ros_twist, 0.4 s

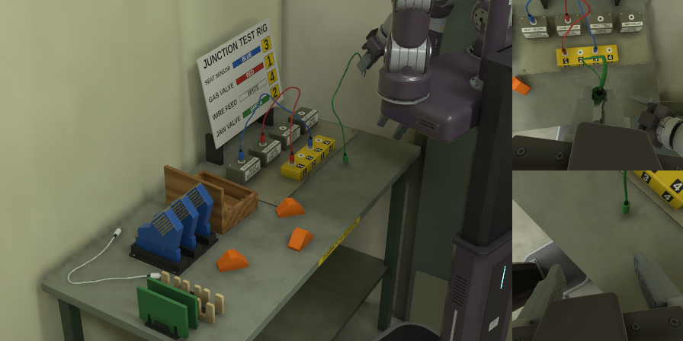R 339 -130 148, 17 48 -86, 94 -33 0, 86. L 355 -7 401, 56 1 -83, 1 -100 0, 15. Base. Camera -1076 1700 1381, 64 -57 -52, -67 -75 0

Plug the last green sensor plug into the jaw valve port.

right_twist: {linear: {x: 0.123, y: 0.011, z: -0.114}, angular: {x: -0.37, y: 0.07, z: 0.32}}
right_gripper: {position: 0.052}
left_twist: {linear: {x: 0.001, y: 0.000, z: 0.000}, angular: {x: 0.00, y: 0.00, z: 0.00}}
left_gripper: {position: 0.000}
cmd_vel: {linear: {x: 0.000, y: 0.000}, angular: {z: 0.000}}
